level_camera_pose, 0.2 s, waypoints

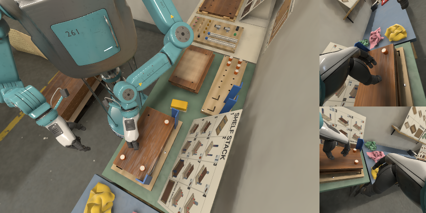R -322 586 169, 22 97 11, 40 1 -92, 47, tips 16 4 125, 16 89 125, 6 44 74. L -147 658 187, 0 100 0, -14 0 99, 36, tips 15 -22 124, 24 -72 125, 6 -72 125. Base. Camera 808, -6 89 45, 100 6 0
R420647292522597511540501408047t500500500i500500500m500500500 L463665297500600500486500599036t500500500i500500500m500500500 B500500500

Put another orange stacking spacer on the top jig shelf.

R419647292522597511540501408047i501500500 L476665317500600500474500597036
